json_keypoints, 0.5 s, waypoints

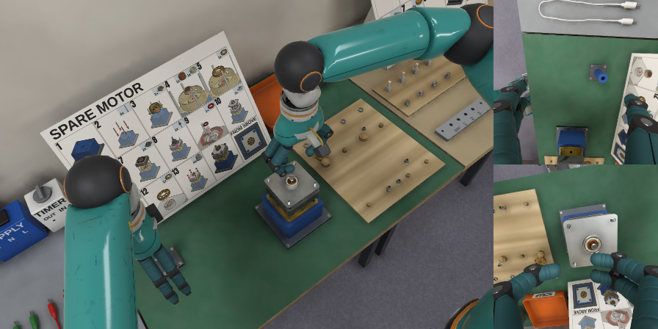R 530 -78 159, 0 0 -100, 34 94 1, 34, tips 0 -26 129, 12 25 131, -12 25 131. L 596 225 172, 0 0 -100, 97 -25 0, 126, tips 0 76 146, 12 -74 147, -12 -74 147. Base. Camera 277 262 778, 44 -36 -82, -75 -65 -11
{"right": {"points": [529.3, -78.7, 279.0, 520.6, -103.6, 158.9, 538.8, -52.6, 159.2], "thumb": [0.0, -26.2, 129.1], "index": [11.5, 25.1, 130.6], "middle": [-11.5, 24.9, 130.7]}, "left": {"points": [596.6, 225.1, 291.9, 666.7, 206.6, 171.6, 525.4, 243.5, 172.2], "thumb": [0.0, 75.7, 145.8], "index": [11.5, -74.1, 146.6], "middle": [-11.5, -73.9, 146.6]}, "base": [0.0, 0.0, 0.000]}

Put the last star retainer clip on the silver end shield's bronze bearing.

{"right": {"points": [549.8, -172.1, 223.5, 531.1, -193.1, 103.5, 569.2, -151.9, 103.5], "thumb": [0.0, -27.0, 129.2], "index": [11.5, 26.0, 130.5], "middle": [-11.5, 25.8, 130.7]}, "left": {"points": [596.5, 224.9, 291.6, 666.4, 206.6, 171.3, 525.4, 243.3, 172.0], "thumb": [0.0, 75.6, 145.9], "index": [11.5, -74.0, 146.7], "middle": [-11.5, -73.8, 146.7]}}
